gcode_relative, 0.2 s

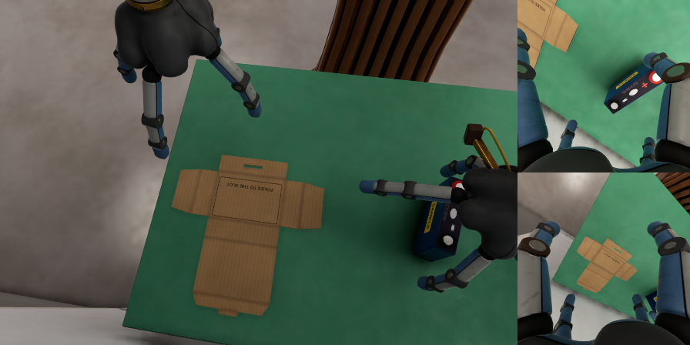R 594 -329 264, 0 0 -100, 0 100 0, 195, tips 0 -110 179, 109 0 179, 0 109 179, -109 0 179. L 642 122 141, -1 -24 -97, -100 4 0, 184, tips 0 102 178, 146 0 157, 0 -101 179, -146 0 157. Base. Camera 861 -106 708, -35 -15 -93, -32 95 -3

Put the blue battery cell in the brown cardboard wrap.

T2 G91 G1 X0.0 Y0.0 Z0.0 A0.0 B0.0 C0.0 S184.1
